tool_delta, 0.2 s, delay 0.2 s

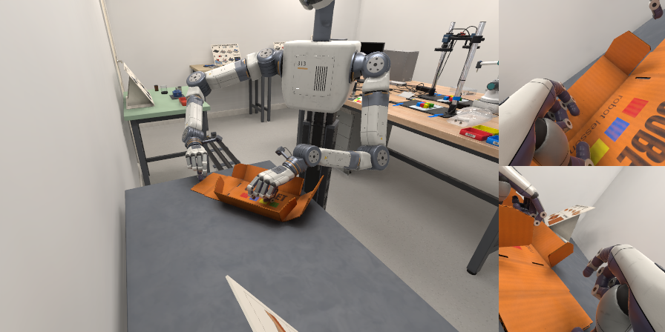R -168 483 823, 16 76 -63, 21 -65 -72, 46, tips 4 4 115, 15 86 119, 6 43 74, -10 40 66, -22 39 60. L 21 499 695, -41 87 -29, 72 50 48, 21, tips 12 -22 106, 17 -72 107, 6 -44 74, -10 -40 66, -22 -39 60. Camera 1367, -1 47 88, 100 1 0

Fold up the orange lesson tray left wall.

R505506508498502501483t520507501i500500500m500500500r500500500l500500500 L500511521502501498508t507509500i500500500m500500500r500500500l500500500
